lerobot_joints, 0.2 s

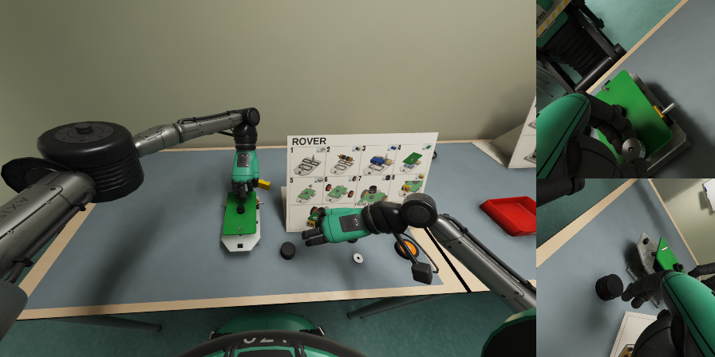R joints -12 49 -2 135 75 -70 -66, 320 -163 882, 27 7 -96, -6 100 5, 80, tips 15 -1 124, 24 94 125, 6 94 126, -10 40 66, -21 39 60. L joints 87 9 -100 51 114 -106 -142, 477 65 896, 0 -2 -100, 100 -8 0, 15, tips 21 -31 124, 23 -65 125, 6 -58 124, -10 -41 57, -22 -41 52. Torso joints 287. Base. Head -2 42. Camera 119 -4 1341, 68 -2 -73, -3 -100 0
{"right_j1.pos": -12.1, "right_j2.pos": 49.4, "right_j3.pos": -1.7, "right_j4.pos": 134.7, "right_j5.pos": 75.2, "right_j6.pos": -70.2, "right_j7.pos": -66.1, "right_grip.pos": 83, "right_thumb_x.pos": 14.9, "right_thumb_y.pos": -0.9, "right_thumb_z.pos": 124.4, "right_index_x.pos": 23.8, "right_index_y.pos": 94.0, "right_index_z.pos": 125.4, "right_middle_x.pos": 6.1, "right_middle_y.pos": 94.0, "right_middle_z.pos": 125.6, "right_ring_x.pos": -9.7, "right_ring_y.pos": 40.2, "right_ring_z.pos": 65.7, "right_little_x.pos": -21.4, "right_little_y.pos": 38.9, "right_little_z.pos": 59.8, "left_j1.pos": 87.3, "left_j2.pos": 9.2, "left_j3.pos": -99.6, "left_j4.pos": 51.0, "left_j5.pos": 114.2, "left_j6.pos": -106.1, "left_j7.pos": -141.9, "left_grip.pos": 16, "left_thumb_x.pos": 20.6, "left_thumb_y.pos": -31.0, "left_thumb_z.pos": 124.3, "left_index_x.pos": 23.4, "left_index_y.pos": -64.8, "left_index_z.pos": 125.3, "left_middle_x.pos": 5.6, "left_middle_y.pos": -57.9, "left_middle_z.pos": 123.6, "left_ring_x.pos": -9.7, "left_ring_y.pos": -41.3, "left_ring_z.pos": 56.9, "left_little_x.pos": -21.6, "left_little_y.pos": -40.6, "left_little_z.pos": 51.7, "t1.pos": 286.6, "forward.pos": 0.0, "left.pos": 0.0, "turn_left.pos": 0.0, "pan.pos": -1.7, "tilt.pos": 42.5}

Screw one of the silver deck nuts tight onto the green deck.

{"right_j1.pos": -11.8, "right_j2.pos": 49.4, "right_j3.pos": -1.9, "right_j4.pos": 134.8, "right_j5.pos": 75.0, "right_j6.pos": -70.2, "right_j7.pos": -65.9, "right_grip.pos": 83, "right_thumb_x.pos": 15.0, "right_thumb_y.pos": -0.8, "right_thumb_z.pos": 124.4, "right_index_x.pos": 23.8, "right_index_y.pos": 94.2, "right_index_z.pos": 125.4, "right_middle_x.pos": 6.1, "right_middle_y.pos": 94.2, "right_middle_z.pos": 125.6, "right_ring_x.pos": -9.7, "right_ring_y.pos": 40.1, "right_ring_z.pos": 65.0, "right_little_x.pos": -21.6, "right_little_y.pos": 38.8, "right_little_z.pos": 59.4, "left_j1.pos": 87.5, "left_j2.pos": 7.4, "left_j3.pos": -100.7, "left_j4.pos": 50.4, "left_j5.pos": 110.9, "left_j6.pos": -108.5, "left_j7.pos": -149.1, "left_grip.pos": 0, "left_thumb_x.pos": 14.6, "left_thumb_y.pos": -61.6, "left_thumb_z.pos": 111.3, "left_index_x.pos": 21.4, "left_index_y.pos": -47.7, "left_index_z.pos": 119.2, "left_middle_x.pos": 5.7, "left_middle_y.pos": -50.9, "left_middle_z.pos": 120.1, "left_ring_x.pos": -9.7, "left_ring_y.pos": -42.2, "left_ring_z.pos": 55.9, "left_little_x.pos": -21.4, "left_little_y.pos": -41.1, "left_little_z.pos": 51.2, "t1.pos": 286.6, "forward.pos": 0.0, "left.pos": 0.0, "turn_left.pos": 0.0, "pan.pos": -1.7, "tilt.pos": 42.5}
